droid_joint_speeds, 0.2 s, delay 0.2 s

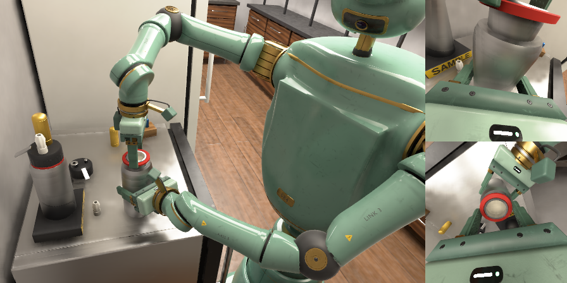R joints 112 48 -111 105 -109 95 -125, 462 -246 194, 0 0 -100, 50 87 0, 67. L joints 48 -6 -70 64 92 -22 135, 465 -258 86, 23 -94 -26, -97 -23 0, 78. Torso joints 393. Base. Camera 677 340 657, -51 -66 -55, -83 55 11

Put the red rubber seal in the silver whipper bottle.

[-0.06, 0.01, -0.01, -0.01, -0.03, -0.06, 0.02, 0.48, 0.00, 0.00, 0.00, -0.01, 0.00, 0.00, 0.00, 0.38, 0.000, 0.000, 0.000, 0.00]
